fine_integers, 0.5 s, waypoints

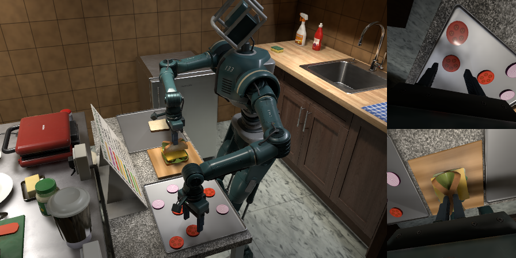R 388 133 109, 0 0 -100, 10 -100 0, 11. L 410 559 50, 0 0 -100, 43 -90 0, 62. Base. Camera 601 1332 915, -21 -83 -52, -97 24 0
38756,13308,10858,31345,1563,-70,1054,40982,55942,5034,30618,6970,-64,6236,0,0,0

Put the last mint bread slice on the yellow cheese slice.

38756,13308,9458,31355,1564,-61,2454,40984,56036,5056,30572,6957,71,6236,-9,21,0
